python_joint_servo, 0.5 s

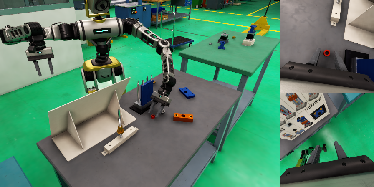R joints 112 81 -94 116 -84 98 -145, 375 -365 292, 14 0 -99, 0 -100 0, 45. L joints 68 30 -91 53 -59 43 115, 602 142 29, 26 -59 -77, -91 -41 0, 43. Torso joints 426. Base. Camera 1319 -258 703, -77 34 -55, 40 92 0
right.servo_j([1.950, 1.421, -1.634, 2.033, -1.465, 1.711, -2.523])
right.gripper.move(0.045)
left.servo_j([1.182, 0.529, -1.596, 0.920, -1.036, 0.758, 2.014])
left.gripper.move(0.043)
torso.move(0.426)
base.move(0.000, 0.000, 0.000)

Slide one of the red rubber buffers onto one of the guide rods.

left.servo_j([1.157, 0.511, -1.587, 0.885, -1.027, 0.752, 1.981])
